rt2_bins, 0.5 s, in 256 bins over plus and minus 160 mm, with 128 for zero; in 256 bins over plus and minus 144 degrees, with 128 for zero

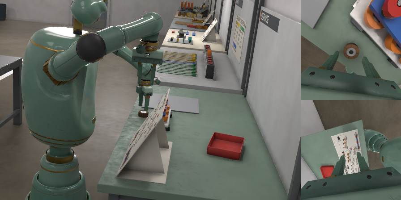R 384 -237 378, 0 0 -100, -100 4 0, 36. L 335 440 59, 0 0 -100, 47 -88 0, 72. Base. Camera 490 -1731 769, -5 95 -30, 99 8 9

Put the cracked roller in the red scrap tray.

0 128 128 128 128 128 128 172 127 129 118 128 128 128 89 128 128 128
